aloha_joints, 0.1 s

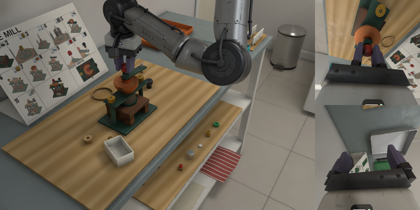R joints 49 24 -36 87 46 -115 35, 583 -214 1226, 0 0 -100, 0 100 0, 94. L joints 27 19 -89 125 29 -105 -71, 184 5 1053, 0 0 -100, 21 -98 0, 25. Torso joints 633. Base. Camera 829 525 1526, -68 -42 -60, -53 85 0
[0.471, 0.330, -1.545, 2.189, 0.501, -1.835, -1.243, 0.26, 0.853, 0.413, -0.626, 1.520, 0.808, -2.010, 0.606, 1.00, 0.633, 0.000, 0.000, 0.000]

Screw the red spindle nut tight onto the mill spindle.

[0.471, 0.331, -1.547, 2.184, 0.499, -1.829, -1.245, 0.15, 0.853, 0.413, -0.626, 1.520, 0.808, -2.010, 0.606, 1.00, 0.633, 0.000, 0.000, 0.000]
